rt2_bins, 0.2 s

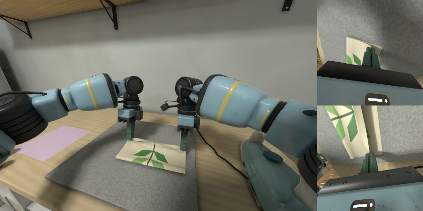R 590 27 49, -20 0 -98, 98 1 -20, 2. L 589 242 48, -21 1 -98, 98 1 -21, 2. Camera 267 26 319, 90 26 -34, 28 -96 0

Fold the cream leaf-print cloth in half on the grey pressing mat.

0 135 128 121 128 128 128 255 133 128 121 128 128 128 255
